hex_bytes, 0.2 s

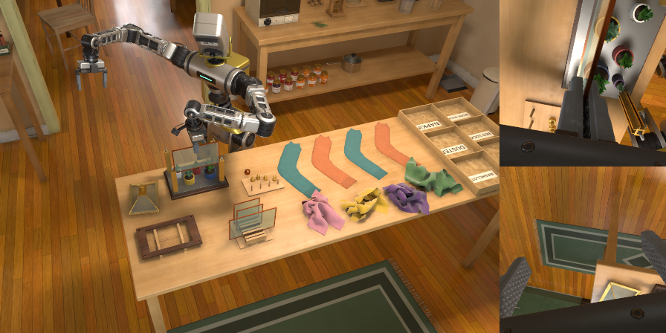R -719 1133 1703, -10 96 -27, 78 25 57, 110. L -196 1197 1337, 0 100 0, -34 0 94, 3. Base. Camera 1449, 2 69 72, 100 -3 0

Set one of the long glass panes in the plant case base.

8008008008008008000007FE801953800800800FFF800800800
